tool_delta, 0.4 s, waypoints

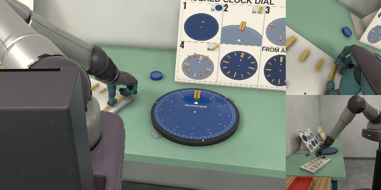R -90 802 1106, 0 100 0, 61 0 79, 24, tips 16 20 107, 16 74 107, 6 43 74, -10 40 66, -21 39 59. Base. Camera 812, -1 58 82, 100 2 0

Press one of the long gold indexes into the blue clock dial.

R500499501500500500484t501513496i502486495m500500497r500500497l501501497 B500500500
